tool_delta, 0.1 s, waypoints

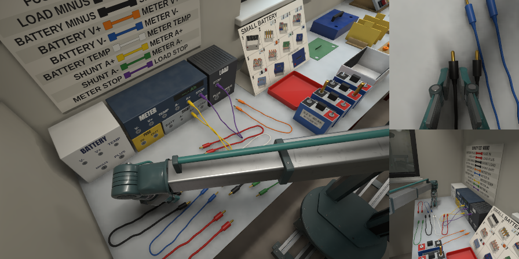R -113 669 241, 33 93 18, 49 0 -87, 14. Base. Camera 700, -5 80 60, 100 6 0

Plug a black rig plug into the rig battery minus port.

R515500463506500485486 B500500500
